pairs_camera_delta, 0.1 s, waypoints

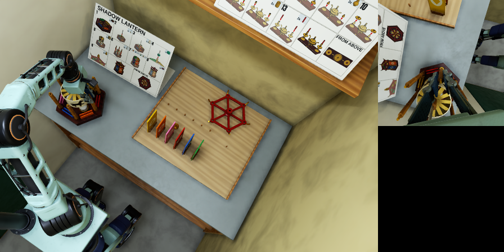R -428 -123 1209, 2 35 94, -4 94 -35, 15. Base. Camera 1321, 12 -33 -93

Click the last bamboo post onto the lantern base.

position x=-1 y=+3 z=+7 rotation rx=+0.2 ry=-0.6 rz=+0.3 grip=-15 | base forward=+0 left=+1 turn_left=+0.0
